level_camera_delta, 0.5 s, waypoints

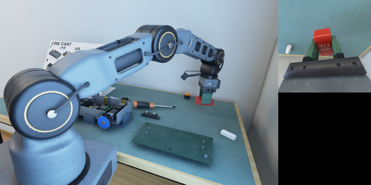R 302 291 713, 0 100 0, 12 0 99, 35. Base. Camera 362, 1 35 94, 100 -3 0

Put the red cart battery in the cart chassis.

R432457485500528500465 B501500500
